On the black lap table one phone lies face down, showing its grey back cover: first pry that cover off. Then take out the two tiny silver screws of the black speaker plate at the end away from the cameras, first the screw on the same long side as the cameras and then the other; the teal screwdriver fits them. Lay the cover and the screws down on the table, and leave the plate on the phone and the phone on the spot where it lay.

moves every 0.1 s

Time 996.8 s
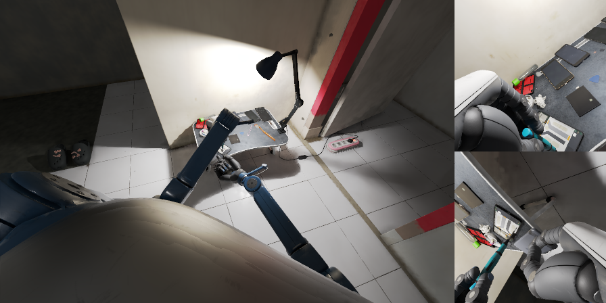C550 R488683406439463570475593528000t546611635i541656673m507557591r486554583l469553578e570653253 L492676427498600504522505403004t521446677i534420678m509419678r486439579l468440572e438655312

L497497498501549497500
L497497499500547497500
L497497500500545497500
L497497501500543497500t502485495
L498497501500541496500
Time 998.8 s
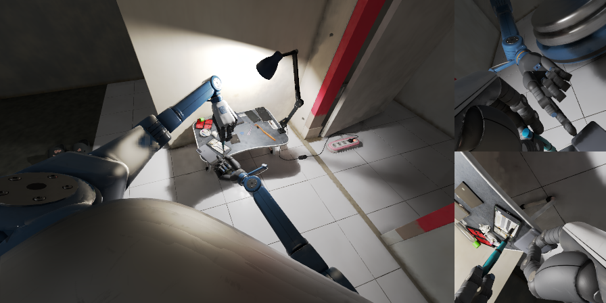C550 R487687406438462569475593528000t546611635i541656673m507557591r486554583l469553578e570657253 L491682429501600495448505585004t522446677i534420678m509419677r486439579l468440572e431612364

L500499499
hold
hold
L501498499
L501499500
hold
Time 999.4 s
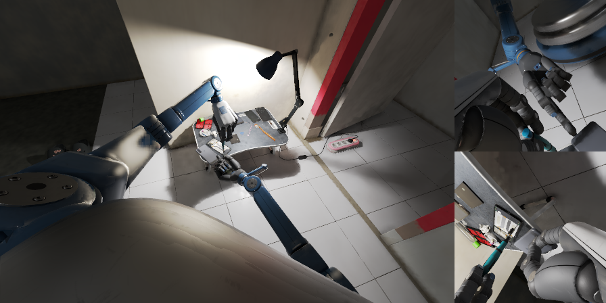C550 R487687406438463569475593528000t546611635i541656673m507557591r486554583l469553578e570657253 L491682429500600495448505585004t522446677i534420678m509419677r486439579l468440572e432612364

L500500499
L500500499
L500500499
L500500499
L500500499
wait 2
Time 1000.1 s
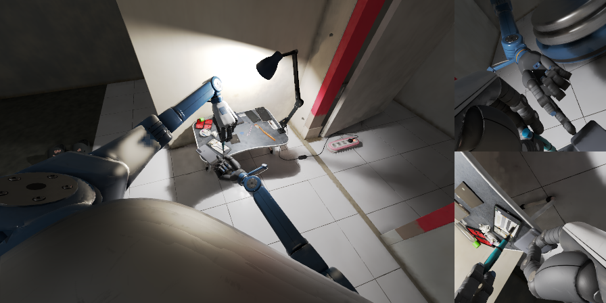C550 R486688405437463568475593528000t546611635i541656673m507557591r486554583l469553578e571659254 L490684429500600495447505584004t522445677i534420678m509419677r486439579l468440572e431613363

L499500499500495500500
L499501498500488500500
L498501498500481500500
L498501498500475500500
L497501498500473499500
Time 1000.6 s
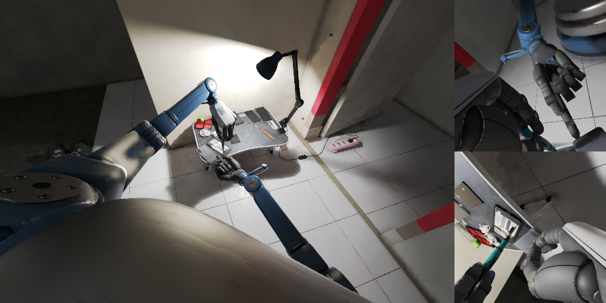C550 R486689405437463568475593528000t546611635i541656673m507557591r486554583l469553578e571659254 L489684429501600495427504568004t522445677i534420678m509419677r486439579l468440572e423618358

L498501497501473499500
L498501497501473499500
L498501497500473499500e469514478
L498501497500472499500
L498501497501472499500
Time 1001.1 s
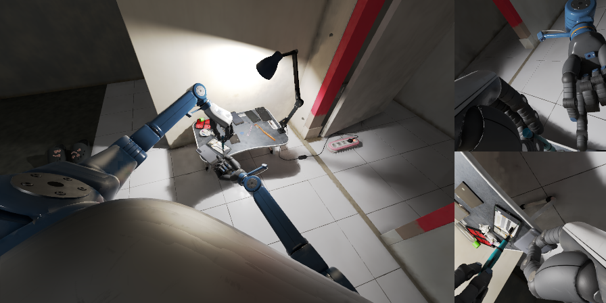C550 R487687406438463569475593528000t546611635i541656673m507557591r486554583l469553578e570657253 L490683428502600496403503525004t522445677i534420678m509419677r486439579l468440572e407624349

L499501497501473499500
L498501497501473499500
L499501496501473499500
L499501496501473499500
L500501497501473499500
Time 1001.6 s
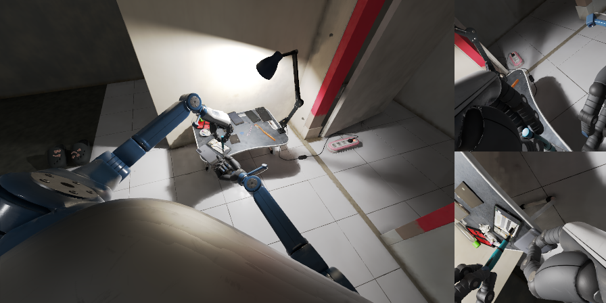C550 R487687406438463569475593528000t546611635i541656673m507557591r486554583l469553578e570657253 L490683428504600499403504475004t522445677i534420678m509419677r486439579l468440572e395630337

L500501497501473500500
L501501496501473500500
L501501496501473500500
L501501496500474500500e507519480
L501501497500474501500
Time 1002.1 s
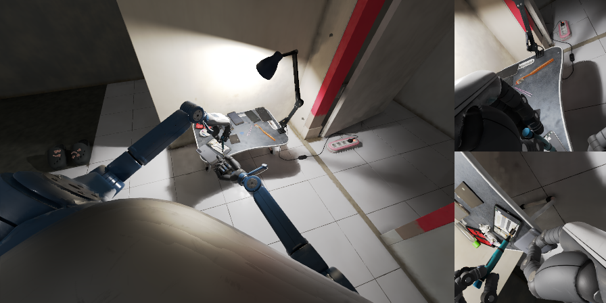C550 R488683406439463569475593528000t546611635i541656673m507557591r486554583l469553578e570653253 L491678427505600501427504432004t522445677i534420678m509419677r486439579l468440572e392632327

L502501497501473501500
L501501498501473501500
L501500498501473501500
L501501498500473502500
L502501498500473502500
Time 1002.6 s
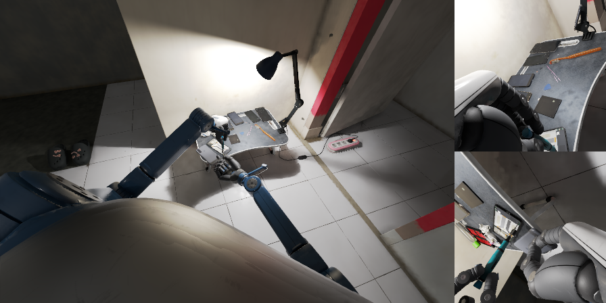C549 R492684408437463568475593528000t546611635i541656673m507557591r486554583l469553578e579654258 L495680429504600504472505404004t522445677i534420678m509419677r486439579l468440572e411645318

L503500498500473502500
L503500498500473502500
L502500499500473502500
L502500499500473502500
L503500499500473502500
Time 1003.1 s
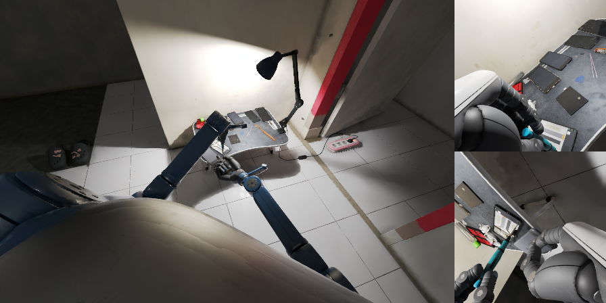C549 R492684408437463568475593528000t546611635i541656673m507557591r486554583l469553578e578654258 L495680429502600505522504403004t522445677i534420678m509419677r486439579l468440572e431654314

L503500499500473502500
L503500500499473502500e541501507
L503500500499473502500
L503500500500473502500
L502500500500473502500
